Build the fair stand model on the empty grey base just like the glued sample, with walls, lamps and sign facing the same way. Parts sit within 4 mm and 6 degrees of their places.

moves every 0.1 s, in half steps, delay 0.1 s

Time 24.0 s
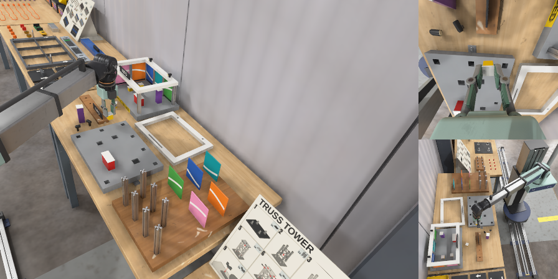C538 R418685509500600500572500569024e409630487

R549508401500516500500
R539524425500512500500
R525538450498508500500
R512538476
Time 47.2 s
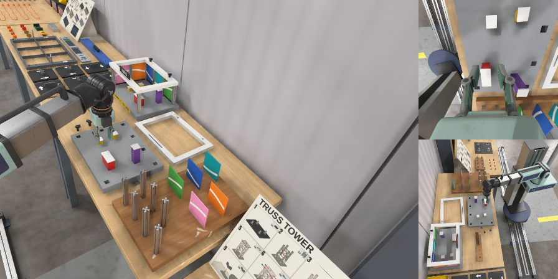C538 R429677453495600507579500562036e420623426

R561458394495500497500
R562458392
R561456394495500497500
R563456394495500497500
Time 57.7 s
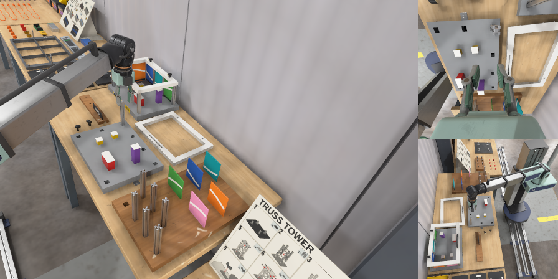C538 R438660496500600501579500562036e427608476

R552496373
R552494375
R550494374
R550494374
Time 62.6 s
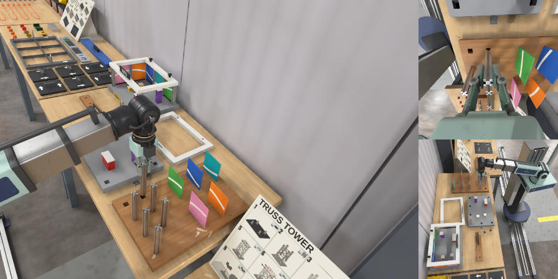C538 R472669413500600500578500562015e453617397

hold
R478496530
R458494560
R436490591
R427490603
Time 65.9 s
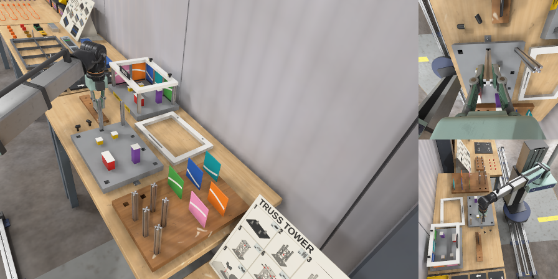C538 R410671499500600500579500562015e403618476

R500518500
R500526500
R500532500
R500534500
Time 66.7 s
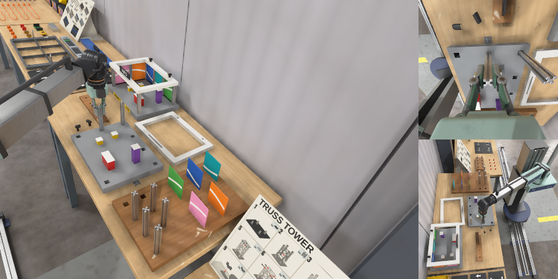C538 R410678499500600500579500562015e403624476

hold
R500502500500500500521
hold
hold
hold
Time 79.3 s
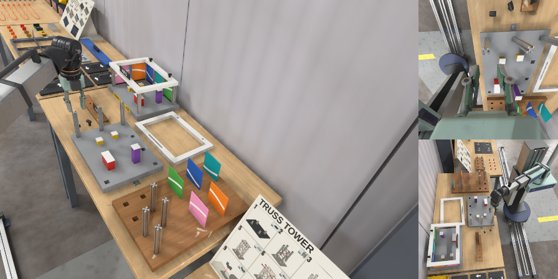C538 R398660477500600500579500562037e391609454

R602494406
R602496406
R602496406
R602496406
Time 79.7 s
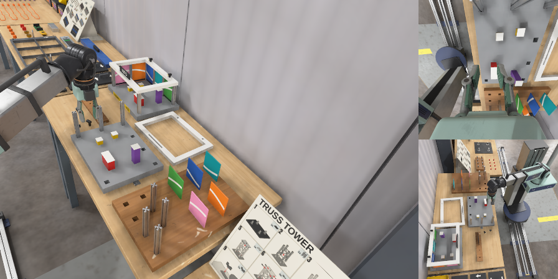C538 R418659459499600500579501562037e410608435

R602496406
R602496406
R602494406
R602494406
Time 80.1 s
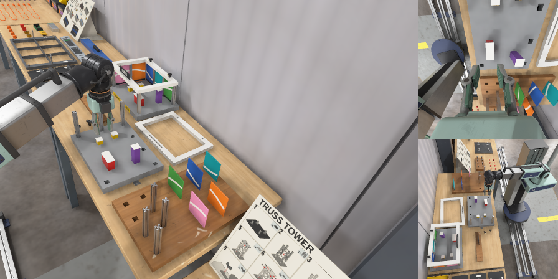C538 R433658445499600500579501562037e421608424

R600494405
R600496405
R602496406
R602494406
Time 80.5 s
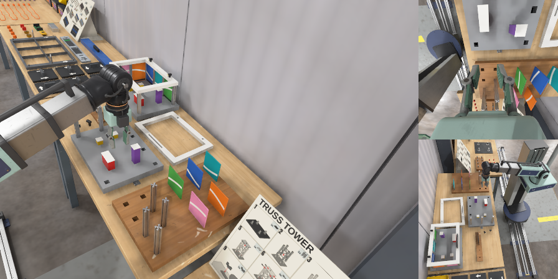C538 R451658428499600500579501562037e435607410

R602494406
R600494405500500498500
R597500409
R591508417
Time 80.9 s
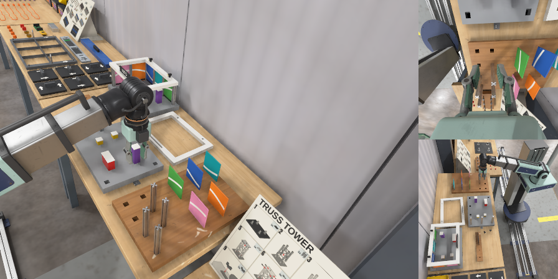C538 R469657412499600500579500562037e450606396

R569526437
R546542458
R522544479
R508534492
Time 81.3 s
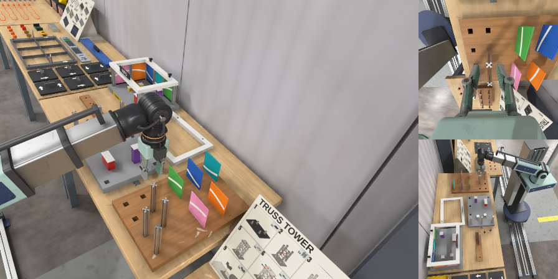C538 R482660400500600501579500562037e462609386

R502518499
hold
hold
hold
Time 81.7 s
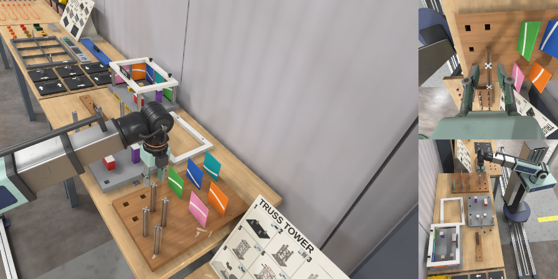C538 R483665399500600500579500562037e462613385

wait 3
R500520502
R500542502
R500562500
R500566500500498500500
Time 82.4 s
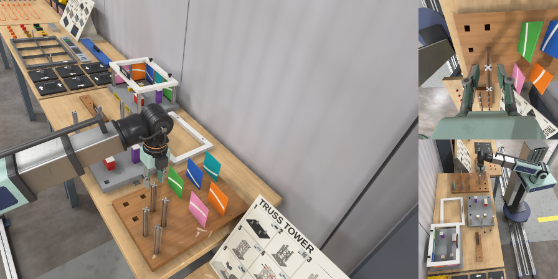C538 R483669399500600500579500562036e462618386

R500554500
R500534500
R500516500
hold
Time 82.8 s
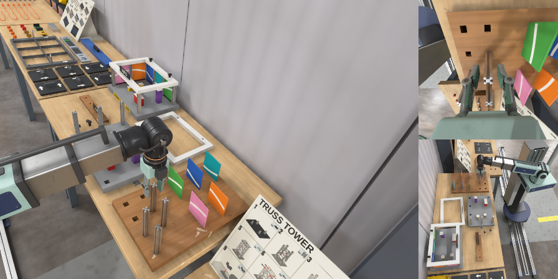C538 R483677399500600500578500563037e462624386

hold
R500500500500500500472
hold
hold
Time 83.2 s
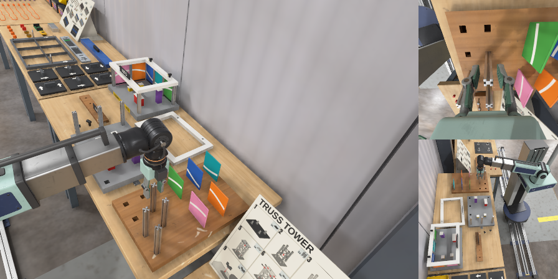C538 R483678399500600500578500563037e462624385

hold
hold
hold
R500498500
R500492500
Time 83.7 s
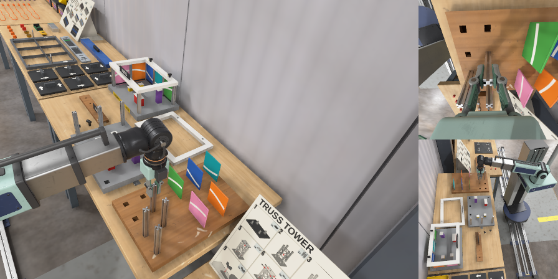C538 R483678399500600500578500563015e462624385

R500484500
R500470500
R500460500
R500458500
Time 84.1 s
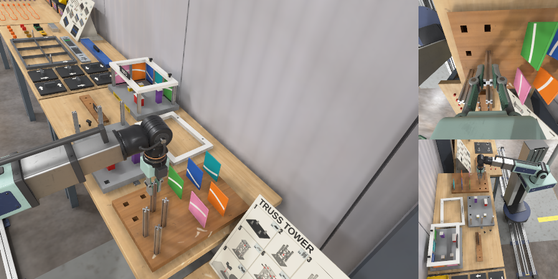C538 R483675399500600500578500563015e462622385

R500466500
R500478500
hold
hold
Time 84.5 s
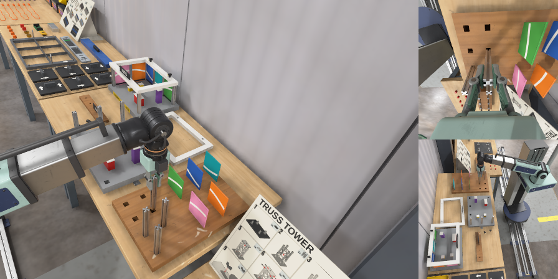C538 R483669399500600500578500563015e462617386

hold
R488488532
R475474568
R463460600
R457454613
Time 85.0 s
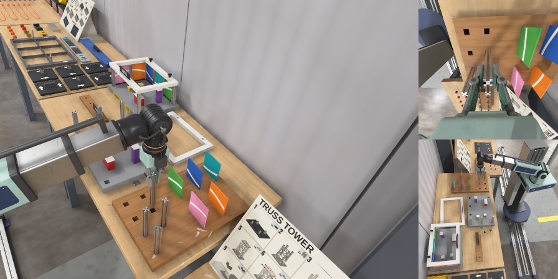C538 R481667403500600500578500563015e461615390

R454452618
R453452622
R453452622
R454452620
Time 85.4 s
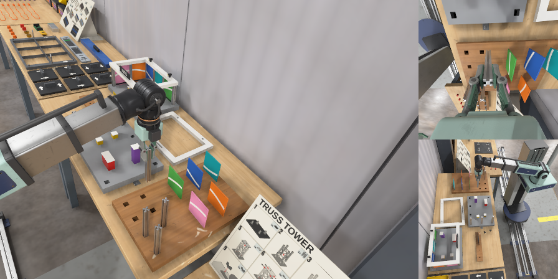C538 R473659424500600500578500563015e455608408

R454454620
R453458622500502502500
R452468626
R450482628
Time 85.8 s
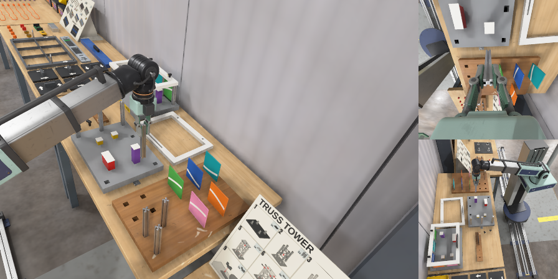C538 R465651445500600500578500562015e449601427

R450500628
R450516626502500500500
R453534622
R454546620
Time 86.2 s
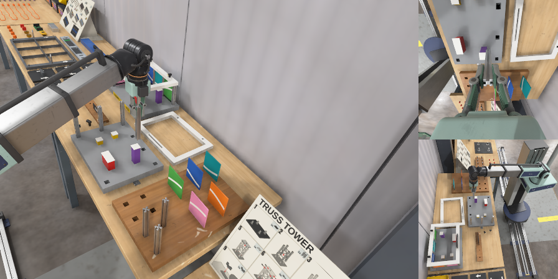C538 R455651470499600499579501562015e441601452

R455556616
R458560611
R466568586
R477568558
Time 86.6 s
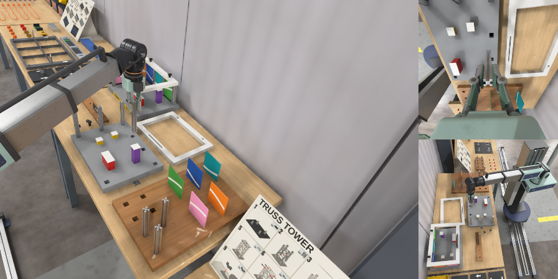C538 R448660490499600499578501562015e436609470

R488556530
R495536511
R499518504
hold
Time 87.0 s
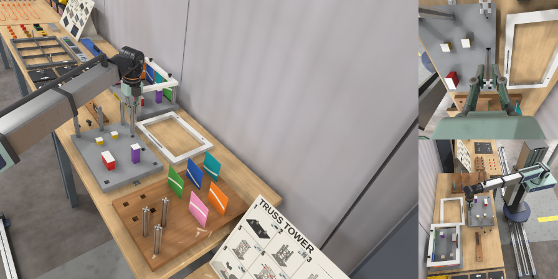C538 R445669495499600500579501562015e434616473

hold
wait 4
R500506498
R500512498
R500516500
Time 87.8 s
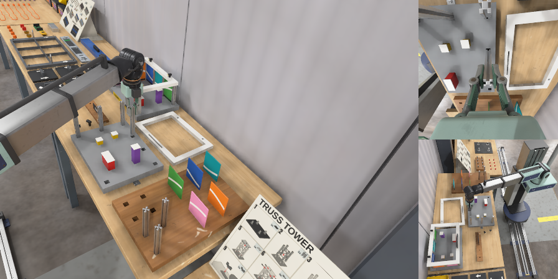C538 R446671495499600500579501562015e435617473

R500518500
R500526500
R500534500
R500534500
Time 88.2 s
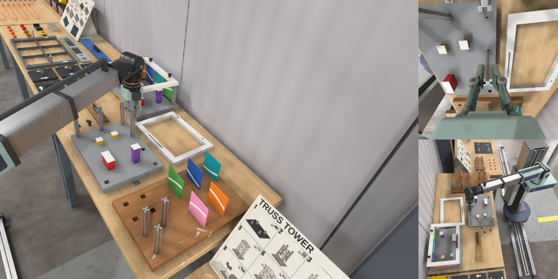C538 R446675495499600500579501562015e435621473

R500526500
R500514500
hold
hold
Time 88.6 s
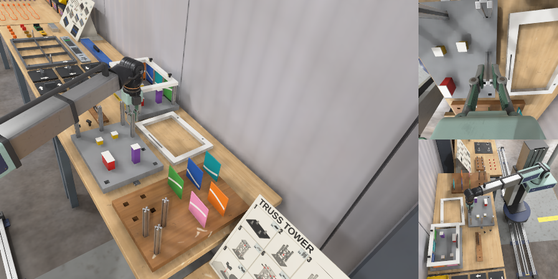C538 R446678495499600500579501562015e435624473

R500502500500500500521
hold
hold
hold
hold
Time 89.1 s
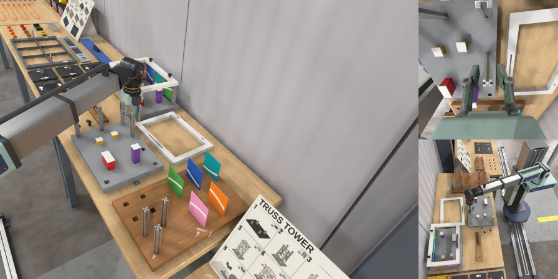C538 R446679495499600500579501562037e435624473

hold
R500494500
R500462500
R500428498
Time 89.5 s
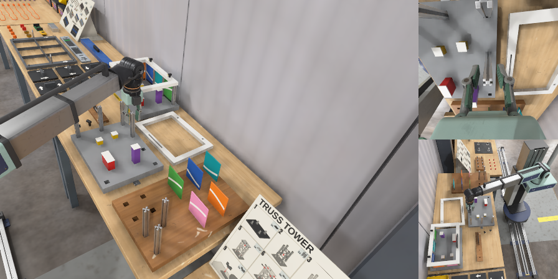C538 R446678495499600500579501562037e434624473

R503406486
R510408467
R520434435
R528462404
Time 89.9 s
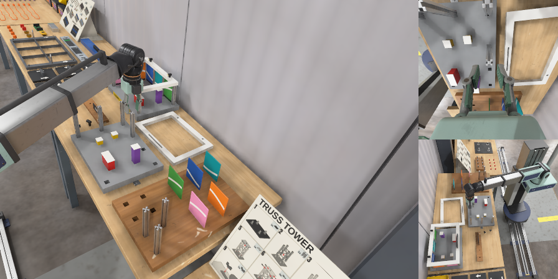C538 R447663492499600500579500562037e435612471

R534482381
R536492371
R537494367
R537496367
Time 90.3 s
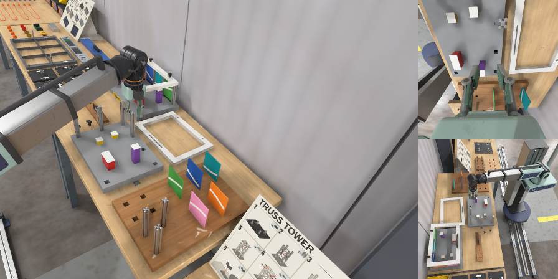C538 R452660472499600500578500562037e439608454

R539496368
R539496368
R539496368
R540494366
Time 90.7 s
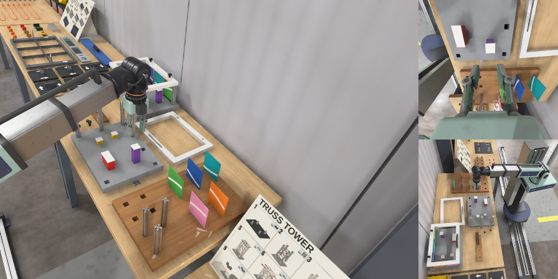C538 R459659449499600500579500562037e444608432

R537494367
R537494367
R537496367
R539496368
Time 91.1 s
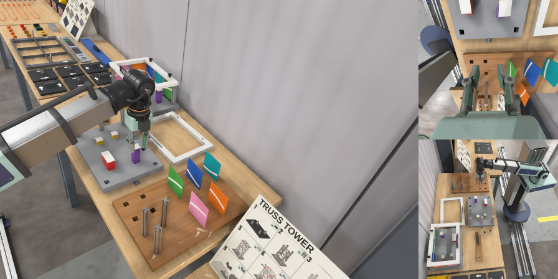C538 R466658425499600500578500562037e449607411

R539496368
R539494368
R537494367499500498500
R537496367
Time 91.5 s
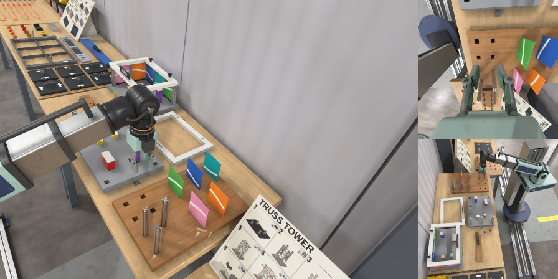C538 R474657399499600501579500562037e454607385

R536500371
R536508381
R527526410
R516544442
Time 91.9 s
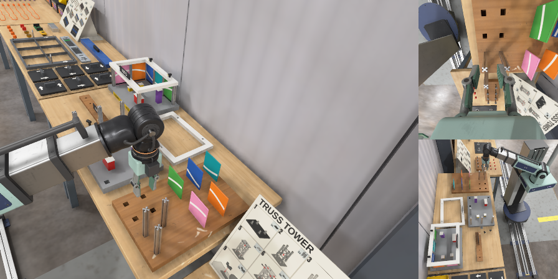C538 R479657380500600501579500562037e457607371

R509544473
R504534491
hold
hold
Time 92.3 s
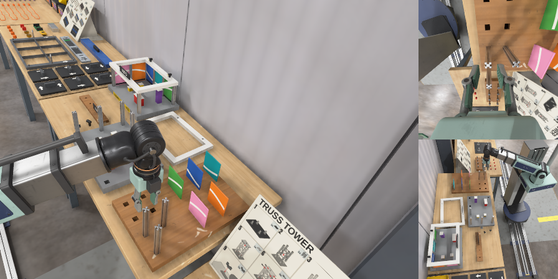C538 R481664375500600500578500562037e459613365

hold
R498500500
hold
hold
hold
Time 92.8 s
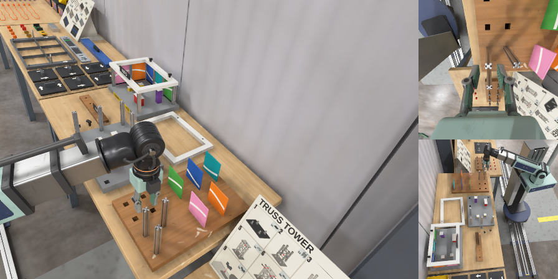C538 R481665375500600500578500562037e459614365

R500520500
R500542498
R500562498
R500568500
R500554500
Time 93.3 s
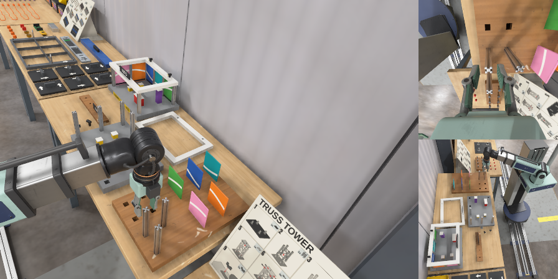C538 R481670375500600500578500562037e459618365

R500534500
R500514500
hold
hold
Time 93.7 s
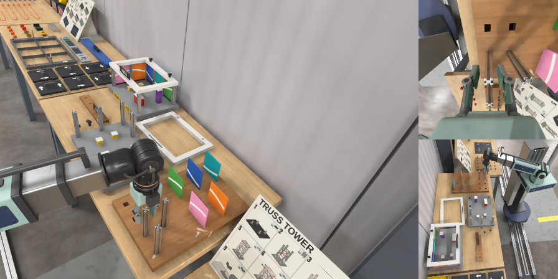C538 R481678375500600500578500562037e458624365

R500500500500500500471
hold
hold
hold
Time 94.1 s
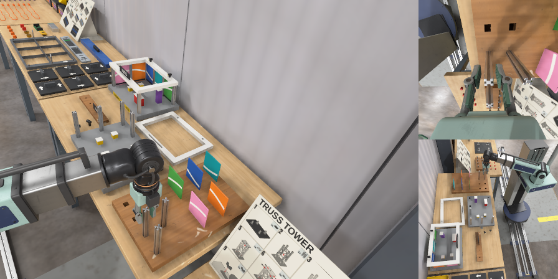C538 R481678375500600500578500562021e458624365

hold
R500492500
R500484500
R500470500
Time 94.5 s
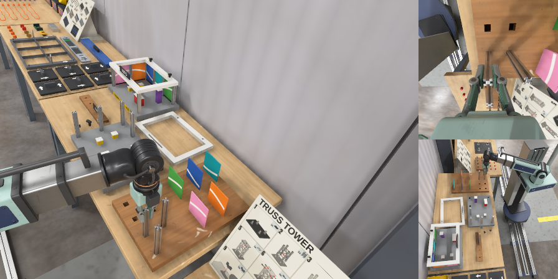C538 R481677375500600500578500562015e458624365

R500462500
R500460500
R500466500
R500478500
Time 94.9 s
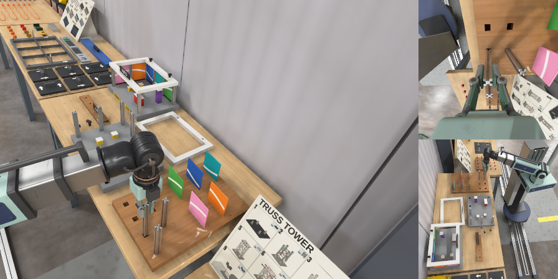C538 R481671375500600500578500562015e458619365

hold
hold
hold
R493490535
R486480573
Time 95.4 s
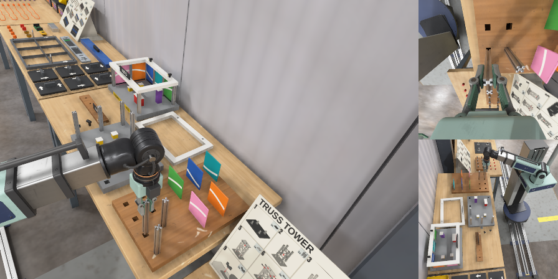C538 R481669375500600500578500562015e459617365

R479472610
R475468624
R476466630
R475466632
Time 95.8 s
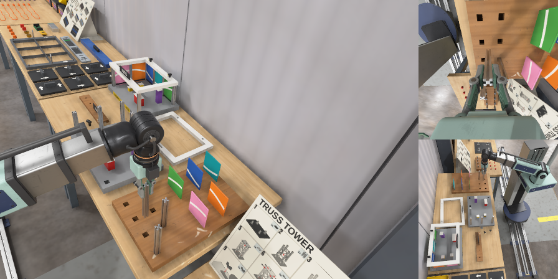C538 R478665390500600499578500562015e457614378

R475466634
R473466633
R473466633
R473466631
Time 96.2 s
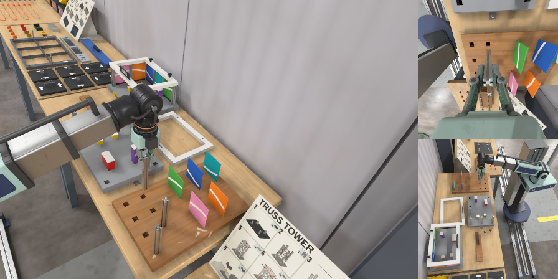C538 R473659413500600499579500562015e454608398

R475466632
R475466632
R473466633
R473472633
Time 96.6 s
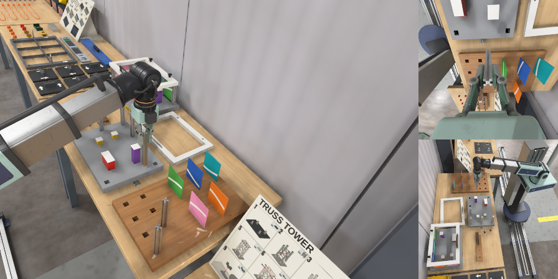C538 R468652439500600499578500562015e451601425

R473490633
R476514630
R477550618
R481576602
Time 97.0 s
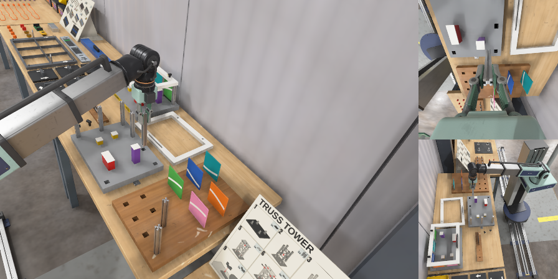C538 R464652462500600499578500562015e449602446

R486590575
R490586547
R494564523
R498540508
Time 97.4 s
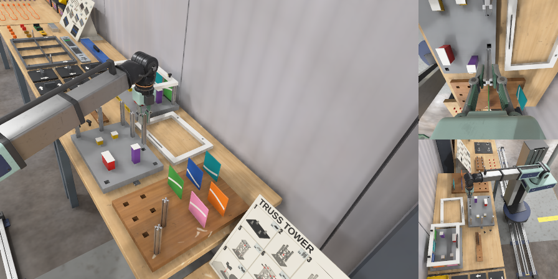C538 R461665474500600499578500562015e447612454

R500518502
hold
hold
hold
